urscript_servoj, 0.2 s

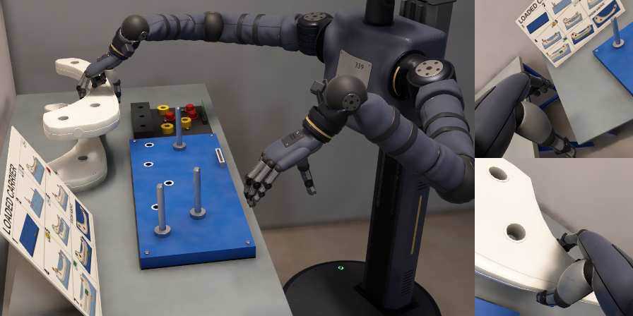R joints 81 58 -69 83 -124 77 -133, 647 -422 169, 0 0 -100, 91 -41 0, 71, tips 14 5 125, 23 95 126, 6 89 125, -10 41 57, -22 41 51. L joints 67 55 -30 93 72 -92 4, 579 355 257, 0 0 -100, -94 35 0, 96, tips 15 12 123, 21 -106 124, 4 -106 125, -13 -107 122, -28 -104 102. Torso joints 626. Base. Camera 1198 1229 903, -45 -76 -47, -86 51 1
servoj([1.4104, 1.0118, -1.1956, 1.4483, -2.1580, 1.3507, -2.3176]) # right
rq_move(65) # right
set_thumb([0.014, 0.005, 0.125]) # right
set_index([0.023, 0.095, 0.126]) # right
set_middle([0.006, 0.089, 0.125]) # right
set_ring([-0.010, 0.041, 0.057]) # right
set_little([-0.022, 0.041, 0.051]) # right
servoj([1.1622, 0.9634, -0.5309, 1.6150, 1.2623, -1.6139, 0.0631]) # left
rq_move(0) # left
set_thumb([0.015, 0.012, 0.123]) # left
set_index([0.021, -0.106, 0.124]) # left
set_middle([0.004, -0.106, 0.125]) # left
set_ring([-0.013, -0.107, 0.122]) # left
set_little([-0.028, -0.104, 0.102]) # left
set_torso([0.626])
set_base([0.000, 0.000, 0.0000])

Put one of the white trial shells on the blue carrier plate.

servoj([1.4381, 1.0956, -1.1724, 1.6494, -2.1340, 1.4688, -2.2218]) # right
rq_move(105) # right
set_thumb([0.018, 0.048, 0.116]) # right
set_index([0.022, 0.076, 0.127]) # right
set_middle([0.006, 0.070, 0.122]) # right
set_ring([-0.010, 0.042, 0.056]) # right
set_little([-0.022, 0.042, 0.051]) # right
servoj([1.1614, 0.9646, -0.5300, 1.6171, 1.2627, -1.6136, 0.0639]) # left
set_base([0.000, 0.000, 0.0004])
